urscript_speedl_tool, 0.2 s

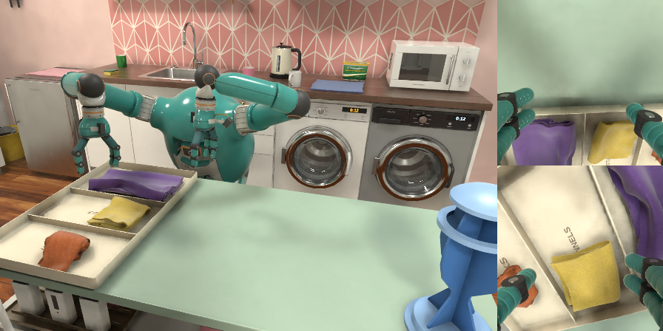R -452 451 1005, -3 99 -13, 62 12 78, 90, tips 0 -54 146, 12 53 147, -12 53 147. L -135 425 1009, -9 99 -9, -29 -12 -95, 93, tips 0 56 145, 12 -54 147, -12 -54 147. Base. Camera 1408, 0 41 91, 100 -1 0

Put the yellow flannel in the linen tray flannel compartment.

speedl(in_tool([0.114, 0.060, -0.063, -0.01, -0.04, -0.38]), a=5) # right
rq_move(56) # right
set_thumb([0.000, -0.015, 0.000]) # right
set_index([0.000, 0.016, -0.002]) # right
set_middle([0.000, 0.016, 0.000]) # right
speedl(in_tool([0.012, -0.053, -0.020, 0.00, 0.00, 0.00]), a=5) # left
rq_move(49) # left
set_thumb([0.000, 0.015, 0.000]) # left
set_index([0.000, -0.016, 0.000]) # left
set_middle([0.000, -0.017, 0.000]) # left
set_base([0.000, 0.000, 0.00])
